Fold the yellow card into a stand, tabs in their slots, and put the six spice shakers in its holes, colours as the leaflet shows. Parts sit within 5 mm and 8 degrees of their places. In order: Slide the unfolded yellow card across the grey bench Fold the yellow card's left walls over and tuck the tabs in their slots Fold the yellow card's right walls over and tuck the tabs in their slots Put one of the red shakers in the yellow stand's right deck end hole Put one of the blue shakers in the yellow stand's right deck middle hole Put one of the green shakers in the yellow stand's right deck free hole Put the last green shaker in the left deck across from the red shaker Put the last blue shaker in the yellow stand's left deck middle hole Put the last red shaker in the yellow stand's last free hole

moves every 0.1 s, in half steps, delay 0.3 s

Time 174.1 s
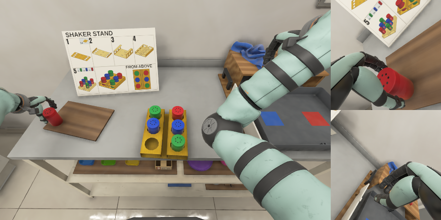C549 R573558344501599513505487599012t513527604i517552606m503552605e534575298 L383619348501600500507500400063t512498604i517423605m503423605e384594254 E500542

Lt500499500i500501500m500502500
Lt501488498i500507499m500502499
Lt502471493i499517497m500507498
Lt504458484i499528492m501514496
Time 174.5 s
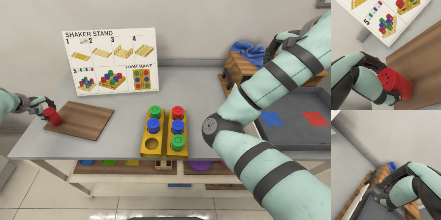C549 R573558344501599513505487599012t513527604i517552606m503552605e534575298 L383619348501600500507500400043t512489605i518433605m503434606e384594254 E500542

L502494498m501515496
L502482498t505459483i499531490m501518495
L504466496
L506446496
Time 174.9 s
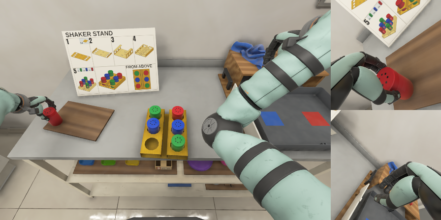C549 R573558344501599513505487599012t513527604i517552606m503552605e534575298 L383619348501600500507500400039t512485604i518434605m503433605e384594254 E500542

L510428494t505462485i499528492m501516496e489474516
L533416489500508500500t504465487i499525493m501514496e487470515
L559416483500518500500t504468489i498523494m500513496e485468513
L587446476498528500500t504470491i498521495m500512497e494484508
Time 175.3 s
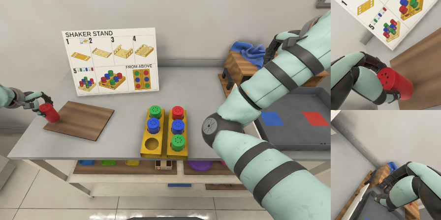C549 R573559344501599513505487599012t513527604i517552606m503552605e534575298 L384609347500600500507500400039t512486604i519434605m503434605e382590255 E500542

L607478473498534500500t504472492i498520495m500511497e504502506
L615492473500536500500t503473493e508508508
L617496473500538498500t502474493i498519496m501510498e511510513
L617496471498538498500e515510519
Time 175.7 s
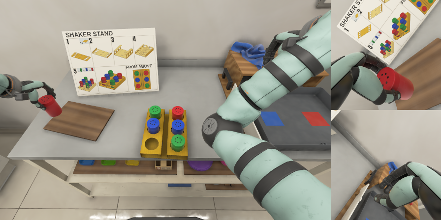C549 R573559344501599513505487599012t513527604i517552606m503552605e534575298 L401597342499600500488500401039t513486604i519434605m503434605e380587257 E500542

L618498469498536498500t502471492i499520496m501511498e517510523
L618500469500536498500t503468490i499523494m501512497e521512529
L620498469500538498500t503466489i499524494e526512535
L619498473498538498500m501513496e534512546
